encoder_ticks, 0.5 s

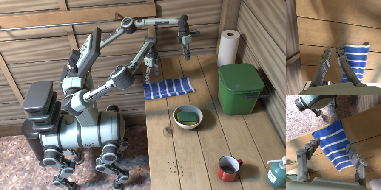R joints 127 14 -106 88 -54 86 -79, 499 27 937, 0 0 -100, 54 84 -1, 88. L joints 117 19 -113 45 -64 91 -137, 728 185 958, 13 -4 -99, 33 -94 8, 16. Torso joints 235. Camera 454 -1217 1935, -1 74 -67, 100 -4 -7
3488,2207,841,3054,1429,3031,1149,88,3378,2263,767,2562,1324,3086,489,16,235

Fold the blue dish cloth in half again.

3499,2181,787,2988,1461,3018,1317,88,3402,2285,741,2517,1308,3090,614,16,234
